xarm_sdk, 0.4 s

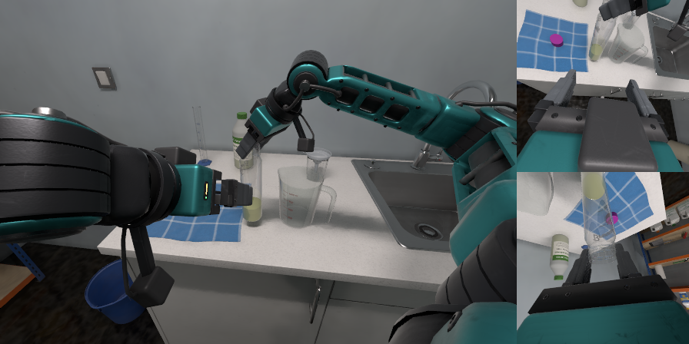R 480 -320 241, 60 15 -79, -24 97 0, 45. L 356 -162 247, 41 -68 -61, -78 -61 16, 94. Camera 111 -56 441, 68 -53 -51, -62 -79 0
right.set_servo_cartesian([480.2, -319.5, 240.8, 180.0, 38.0, -166.2])
right.set_gripper_position(408)
left.set_servo_cartesian([355.8, -161.8, 247.4, 165.5, -50.9, -40.7])
left.set_gripper_position(850)

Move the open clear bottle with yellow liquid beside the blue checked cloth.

right.set_servo_cartesian([421.1, -276.3, 241.5, 180.1, 38.1, -154.1])
right.set_gripper_position(321)
left.set_servo_cartesian([372.4, -191.4, 195.0, 172.1, -64.2, -57.3])
